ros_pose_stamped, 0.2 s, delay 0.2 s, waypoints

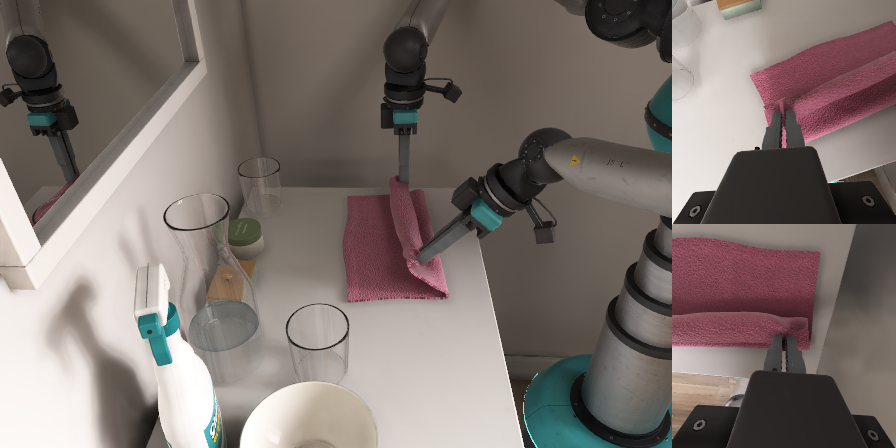R 243 -414 78, -1 2 -100, -69 -72 -1, 4. L 383 -231 75, 33 -52 -79, -85 -52 -1, 4. Camera 882 180 585, -51 -64 -58, -76 65 -4
right_pose: {position: {x: 0.2427, y: -0.4139, z: 0.0781}, orientation: {x: -0.927, y: 0.374, z: 0.007, w: 0.006}}
right_gripper: {position: 0.0043}
left_pose: {position: {x: 0.3829, y: -0.2307, z: 0.0754}, orientation: {x: 0.824, y: -0.464, z: 0.285, w: 0.156}}
left_gripper: {position: 0.0044}

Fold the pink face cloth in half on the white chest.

right_pose: {position: {x: 0.2454, y: -0.4152, z: 0.0761}, orientation: {x: -0.927, y: 0.374, z: -0.002, w: 0.003}}
right_gripper: {position: 0.0045}
left_pose: {position: {x: 0.3847, y: -0.2319, z: 0.0743}, orientation: {x: 0.822, y: -0.463, z: 0.290, w: 0.158}}
left_gripper: {position: 0.0045}
